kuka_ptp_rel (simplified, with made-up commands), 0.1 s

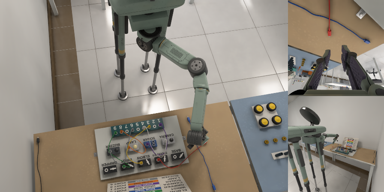R joints -37 107 108 66 89 103 37, 819 184 127, -18 48 -86, -88 -48 -9, 30. Torso joints 606. Base. Camera 1085 -312 1533, -38 15 -92, 24 97 6

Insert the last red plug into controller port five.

PTP_REL {A1 1.09, A2 -0.80, A3 1.76, A4 -1.28, A5 1.40, A6 0.30, A7 2.53}
